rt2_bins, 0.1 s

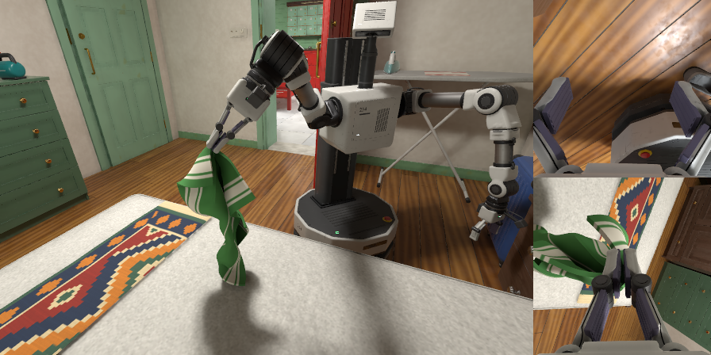R 561 -754 936, 0 -68 -73, -18 -72 67, 3. L 563 248 407, 0 0 -100, 0 -100 0, 96. Camera 1101 -828 1122, -85 29 -45, 33 94 -3

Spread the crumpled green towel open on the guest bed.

0 124 123 144 116 126 125 255 128 128 128 128 128 128 0
